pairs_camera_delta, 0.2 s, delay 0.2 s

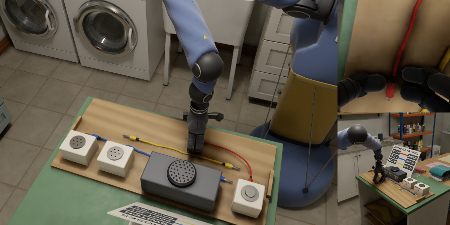R 95 104 1204, -2 65 76, -10 76 -64, 21, tips 0 -23 158, 15 21 160, -15 21 160. Base. Camera 1858, 1 -64 -77

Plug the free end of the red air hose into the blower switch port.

position x=-2 y=+0 z=+2 rotation rx=+0.0 ry=+0.1 rz=+0.0 grip=-13 thumb thumb_x=+0 thumb_y=+5 thumb_z=+0 index index_x=+0 index_y=-7 index_z=+0 middle middle_x=+0 middle_y=-8 middle_z=+0 | base forward=+0 left=+0 turn_left=+0.0
